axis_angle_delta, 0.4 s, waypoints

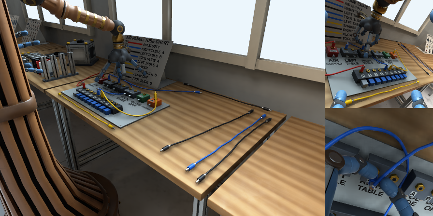R 499 77 70, 0 0 -100, -36 -93 0, 13, tips 0 -16 163, 143 0 160, 0 16 162, -142 0 161. L 123 298 244, 84 -55 2, -19 -26 95, 195, tips 0 110 179, 110 0 179, 0 -109 179, -109 0 179. Camera -220 -1006 505, 63 64 -44, 72 -70 0

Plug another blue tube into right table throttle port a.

right position: 0.0 0.0 0.2; gripper: 1.2; thumb: 0.0 0.0 0.1; index: 0.3 0.0 -0.3; middle: 0.0 -0.1 0.0; ring: -0.4 0.0 -0.4
left position: 0.0 0.0 0.0; thumb: 0.0 0.1 0.0; index: 0.0 0.0 0.0; middle: 0.0 0.0 0.0; ring: -0.1 0.0 0.0
